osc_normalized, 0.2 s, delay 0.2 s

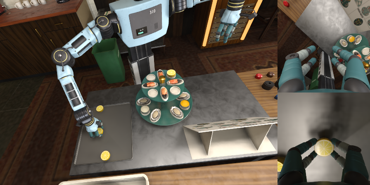R 380 -520 31, 0 0 -100, -93 37 0, 33, tips 19 -24 130, 19 25 131, -19 25 131, -19 -24 131. L 402 293 403, 0 0 -100, 44 -90 0, 41, tips 18 29 131, 19 -28 132, -19 -28 131, -19 29 131. Base. Camera 864 -310 824, -63 14 -77, 39 91 -15

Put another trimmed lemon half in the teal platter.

[0.010, 0.032, 0.153, 0.000, 0.000, 0.000, 0.67, 0.000, 0.000, 0.000, 0.000, 0.000, 0.000, 0.000, 0.000, 0.000, 0.000, 0.000, 0.000, 0.000, 0.000, 0.000, 0.000, 0.000, 0.000, 0.27, 0.000, 0.000, 0.000, 0.000, 0.000, 0.000, 0.000, 0.000, 0.000, 0.000, 0.000, 0.000, 0.000, 0.000, 0.000]
